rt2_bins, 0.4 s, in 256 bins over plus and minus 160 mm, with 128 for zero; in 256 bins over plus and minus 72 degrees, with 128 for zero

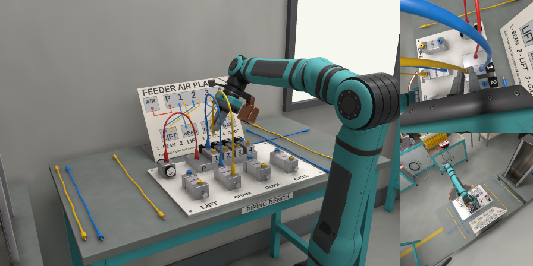R 492 177 168, -10 51 -85, 98 18 -1, 12. Camera -724 596 623, 90 -27 -35, -29 -96 -3

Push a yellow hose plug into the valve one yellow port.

0 128 128 101 128 128 128 255
